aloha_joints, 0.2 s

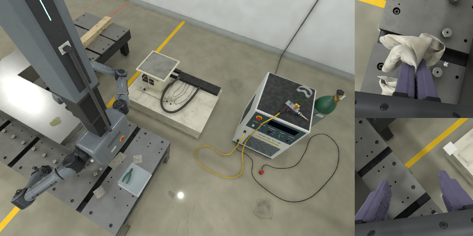R joints 86 59 -71 83 -84 -30 -42, 625 -481 544, 46 -27 -85, -50 -86 0, 75. L joints 69 67 -114 104 -21 -34 -64, 469 382 226, 49 4 -87, 10 -100 1, 7. Torso joints 417. Base. Camera -654 328 1944, 19 -49 -85, -89 -46 6
[1.196, 1.172, -1.985, 1.822, -0.364, -0.585, -1.125, 0.08, 1.494, 1.026, -1.242, 1.442, -1.460, -0.515, -0.735, 0.80, 0.417, 0.000, 0.000, 0.000]

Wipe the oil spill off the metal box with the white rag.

[1.283, 1.226, -1.914, 1.912, -0.544, -0.582, -1.062, 0.04, 1.494, 1.026, -1.243, 1.443, -1.460, -0.515, -0.734, 0.80, 0.417, 0.000, 0.000, 0.000]
